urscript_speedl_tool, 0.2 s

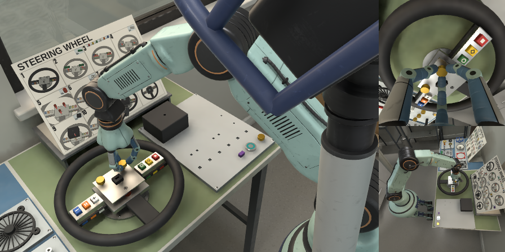R -227 731 652, 0 100 0, 76 0 -65, 19, tips 0 -18 146, 16 9 146, -15 9 146. Base. Camera 823, -3 68 74, 100 5 0

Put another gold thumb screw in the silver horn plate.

speedl(in_tool([0.003, 0.000, 0.008, 0.00, 0.00, 0.00]), a=5)
rq_move(247)
set_thumb([0.000, 0.000, 0.000])
set_index([0.000, 0.000, 0.000])
set_middle([0.000, 0.000, 0.000])
set_base([0.000, 0.000, 0.00])
